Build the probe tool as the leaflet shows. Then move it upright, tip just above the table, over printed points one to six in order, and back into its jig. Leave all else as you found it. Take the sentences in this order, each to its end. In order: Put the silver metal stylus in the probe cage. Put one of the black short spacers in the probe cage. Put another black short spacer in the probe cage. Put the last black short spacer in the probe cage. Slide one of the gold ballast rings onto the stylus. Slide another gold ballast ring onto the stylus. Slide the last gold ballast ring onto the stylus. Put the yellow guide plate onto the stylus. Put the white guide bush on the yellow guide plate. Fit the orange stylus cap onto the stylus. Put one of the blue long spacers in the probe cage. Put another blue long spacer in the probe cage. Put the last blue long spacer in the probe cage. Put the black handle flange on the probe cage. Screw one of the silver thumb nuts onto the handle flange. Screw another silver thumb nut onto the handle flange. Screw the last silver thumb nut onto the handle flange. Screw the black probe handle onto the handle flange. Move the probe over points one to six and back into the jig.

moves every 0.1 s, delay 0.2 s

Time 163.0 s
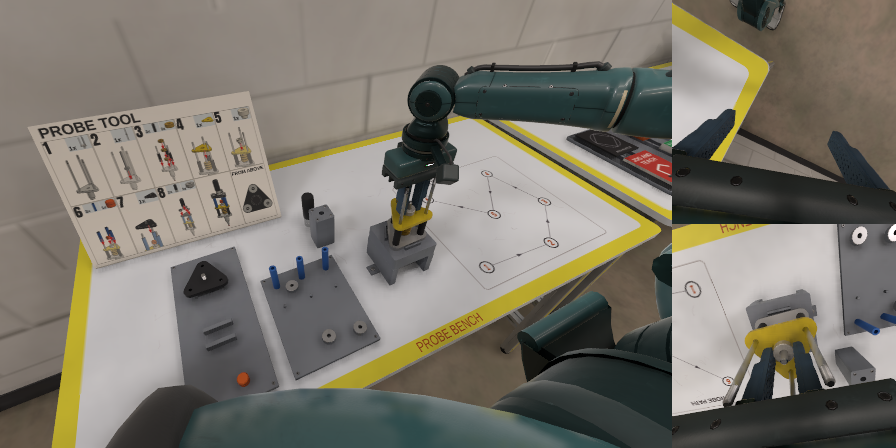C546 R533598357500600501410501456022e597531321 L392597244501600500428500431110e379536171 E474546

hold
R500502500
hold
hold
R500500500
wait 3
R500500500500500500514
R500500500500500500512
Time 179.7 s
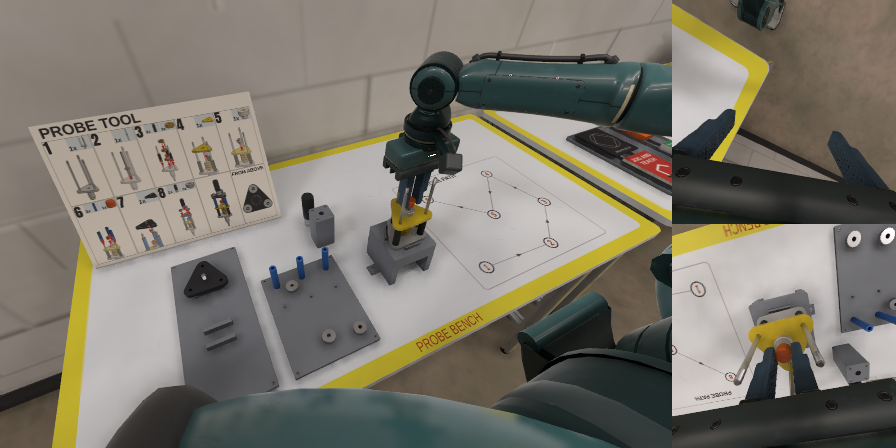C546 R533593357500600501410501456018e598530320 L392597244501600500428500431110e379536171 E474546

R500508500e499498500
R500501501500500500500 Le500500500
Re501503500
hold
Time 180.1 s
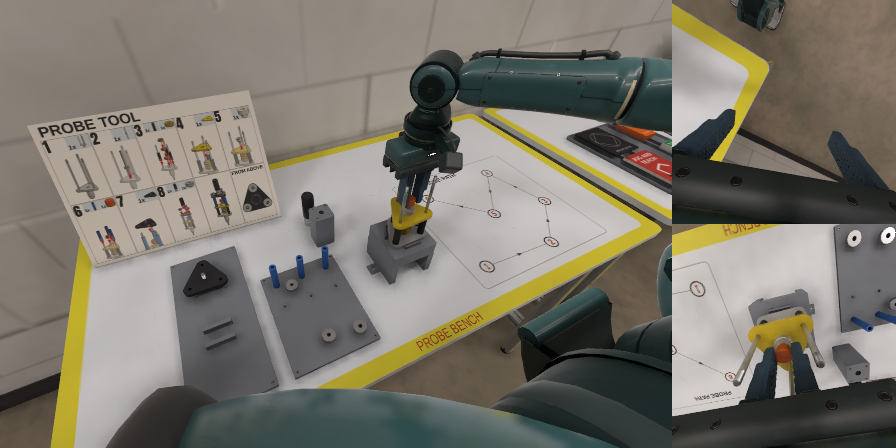C546 R533592357500600501410501456018e598529321 L392596244501600500428501431110e379535171 E474546

R501500499
hold
hold
R501500500499500500515
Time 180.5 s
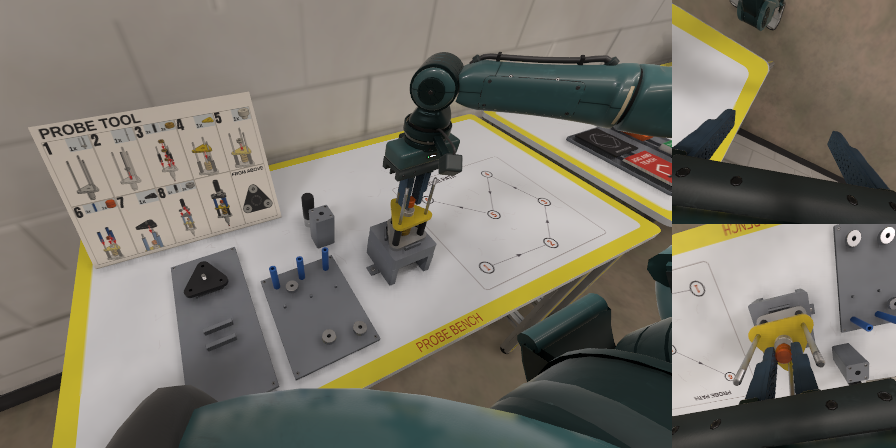C546 R533593357500600501410500456018e598531320 L392597244501600500428500431110e379535171 E474546

R501500500499500500512
hold
hold
hold
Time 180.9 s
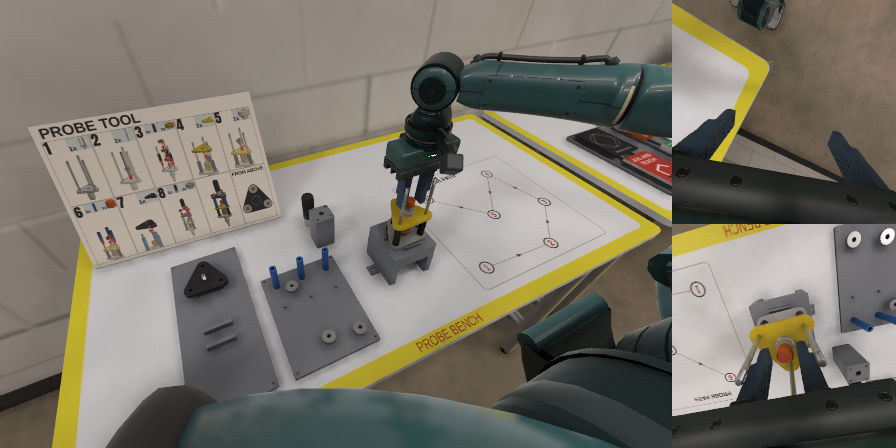C546 R534593357500600500410500456030e598531320 L392597244501600500428500431110e379535171 E474546

hold
R499496500
R499491501
R499485500
R500479500
R500469499
R499463499
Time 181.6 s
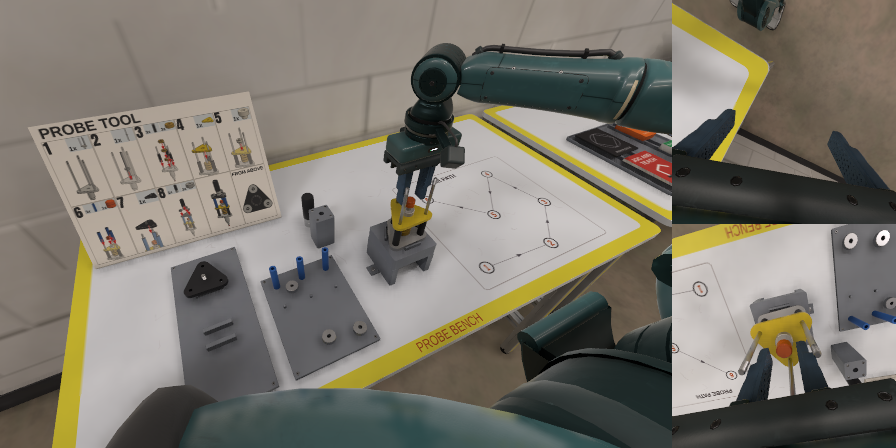C546 R533590357500600500410500456030e598530320 L392597244501600500428500431110e379535171 E474546

R492463498
R482469497500500499505
R470481495e478486514
R460492493500500500500
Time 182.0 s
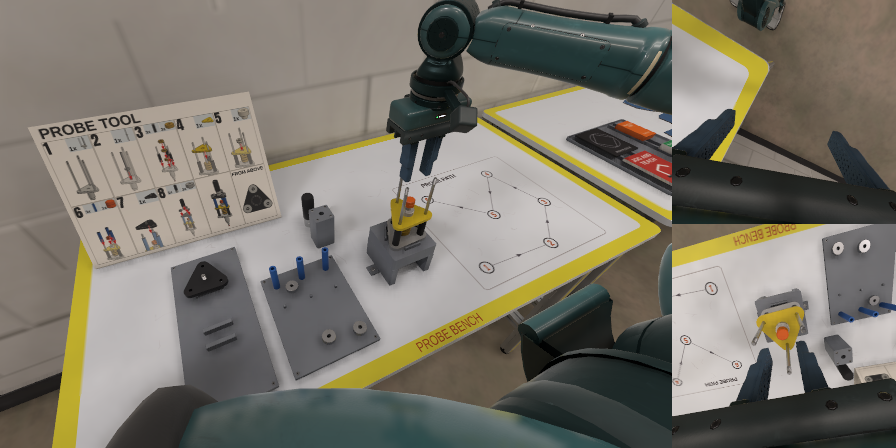C546 R533577357500600501410500457030e597527320 L392597244501600500428500431110e379535171 E474546

R456498491500500500497
R456501492
R457505493
R460511494e468497512
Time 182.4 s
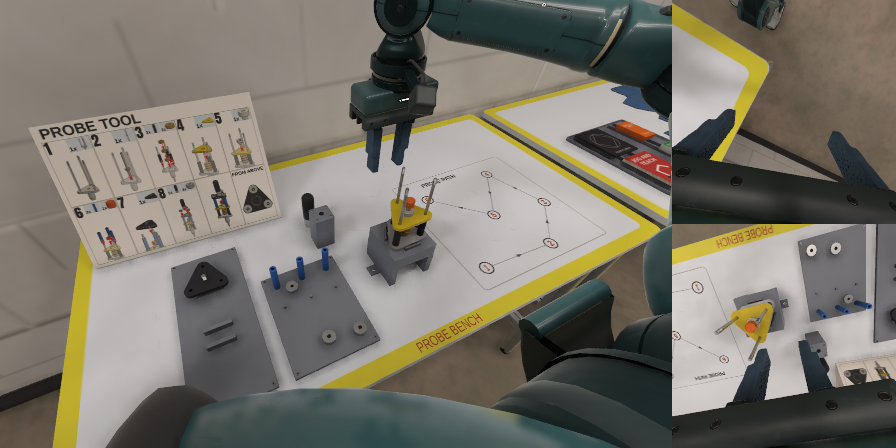C546 R517570354501600501410501456032e586522327 L392597244501600500428500431110e379535171 E474546

R465521494
R472530494
R483538496
R492543498
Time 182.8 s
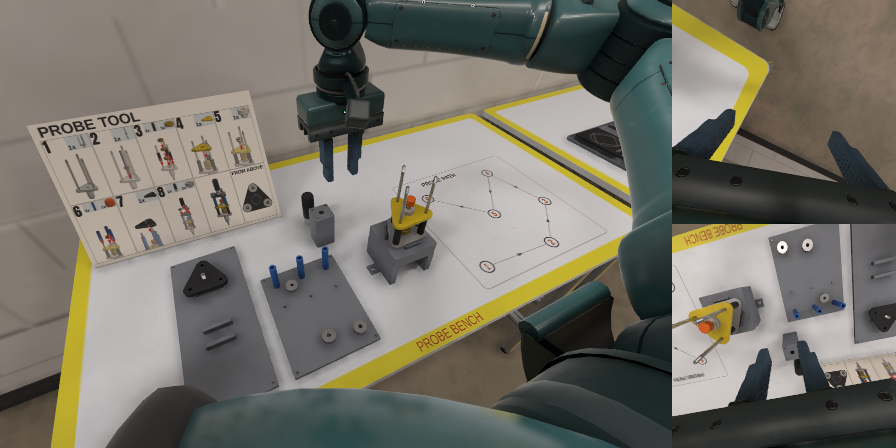C546 R501573351501600501410501457032e572520333 L392597244501600500428500431110e379536171 E474546

R497545499e497517503
R498544499
R499541500
R499538501
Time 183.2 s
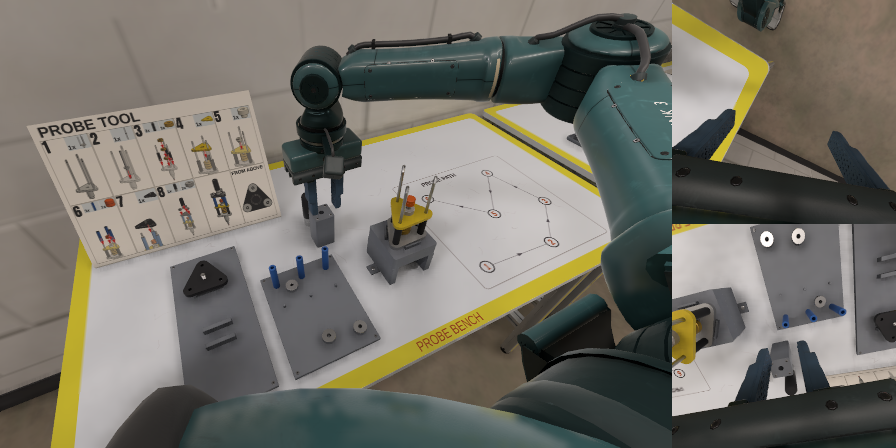C546 R494590349501600501410501457032e567528335 L392596244501600500428500431110e379535171 E474546

R500532501
R501525500
R501517499e499505500
R500511500
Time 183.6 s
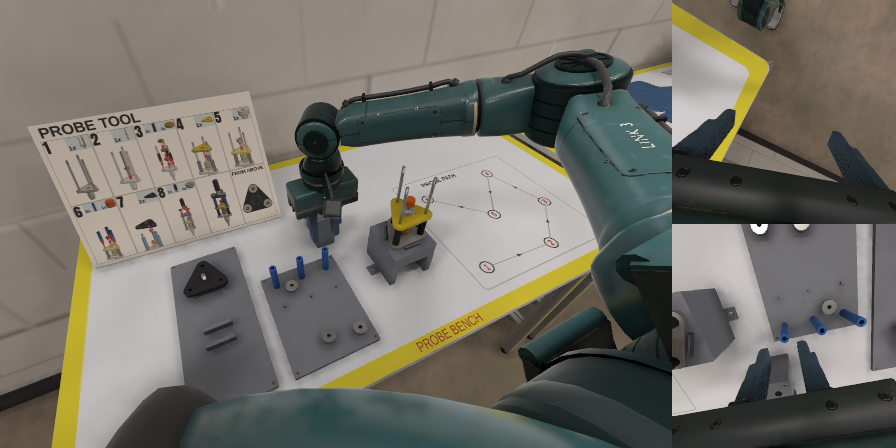C546 R494609349501600501410501456032e565535336 L392597244501600500428500431110e379535171 E474546

R500506500
R500502500
hold
hold
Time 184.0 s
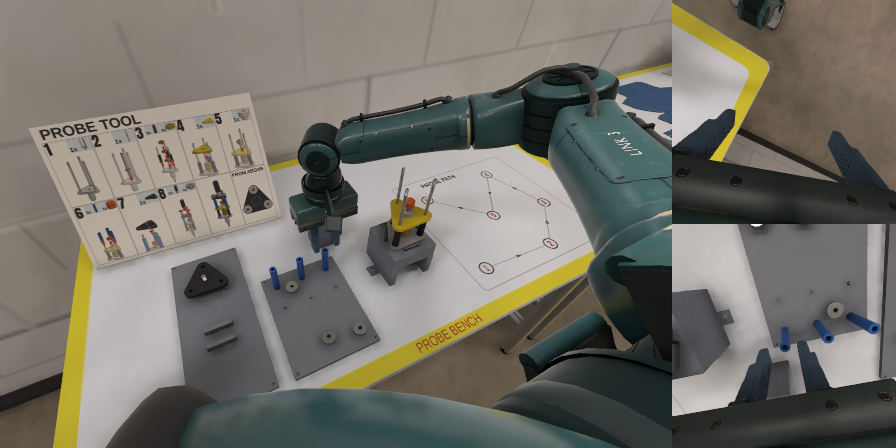C546 R494615349501600501410501456032e564538336 L392598244501600500428500431110e379535171 E474546

R500502501
R500505501
R499509501
R499511501
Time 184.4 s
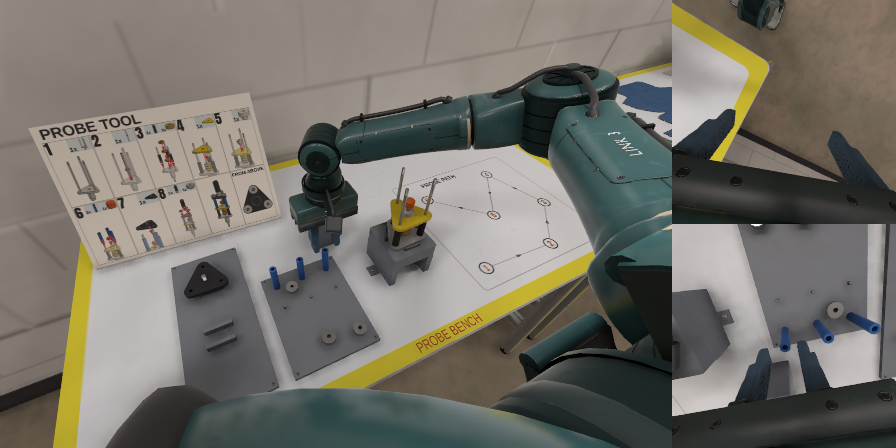C546 R494615349501600501410501456032e564538336 L392598244501600500428500431110e379535171 E474546

R500513500
R500513500
R500510500
R500506500
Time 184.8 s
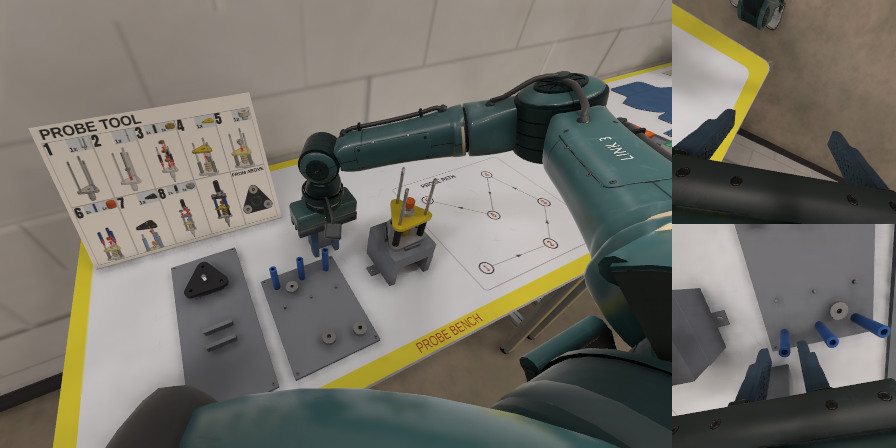C546 R494619350501600501410501456032e563541336 L392598244501600500428500431110e379535171 E474546

R500503500
hold
hold
R500500500500500500468
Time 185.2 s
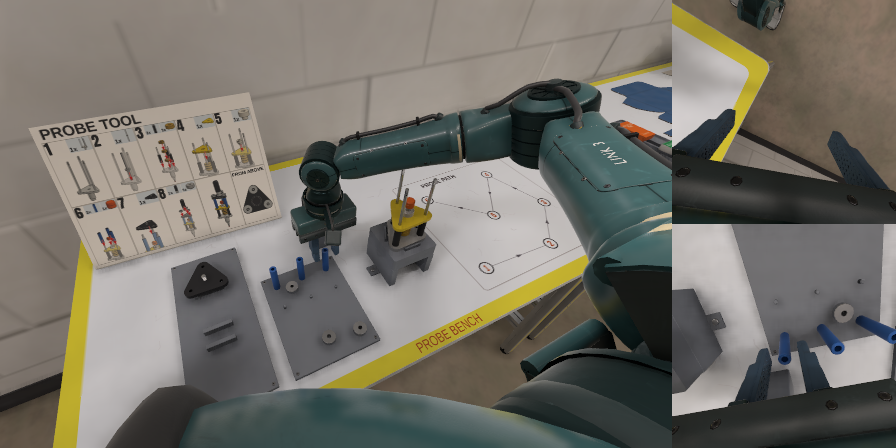C546 R494623350501600501410501457032e563542336 L392598244501600500428500431110e379535171 E474546

hold
hold
hold
hold
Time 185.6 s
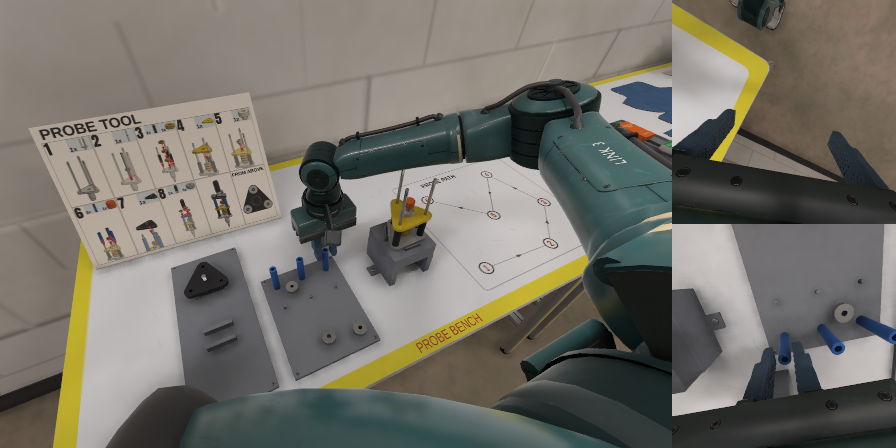C546 R494623350501600501410501457017e563542336 L392598244501600500428500431110e379535171 E474546

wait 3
R500497499
R500492499
R500484500
R500478500
